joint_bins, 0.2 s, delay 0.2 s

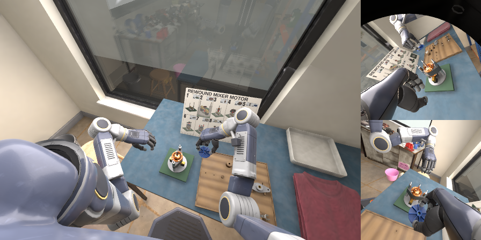R joints -32 35 25 76 27 -112 -65, 418 19 184, -26 -1 -97, -3 100 0, 24, tips 14 20 124, 15 73 125, 6 44 67, -10 42 60, -22 40 54. L joints 48 8 -2 99 52 -114 -89, 350 286 154, 10 -18 -98, -46 87 -21, 19, tips 15 -30 125, 21 -64 125, 4 -65 126, -12 -65 122, -28 -67 109. Torso joints 708. Base. Camera 105 27 764, 60 22 -77, 34 -94 0

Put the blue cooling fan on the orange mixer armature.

117 141 120 112 130 132 127 24 128 128 128 128 128 128 128 128 128 128 128 128 128 128 128 128 128 128 128 128 128 128 51 128 128 128 128 128 128 128 128 128 128 128 128 128 128 128 128 128 128 128
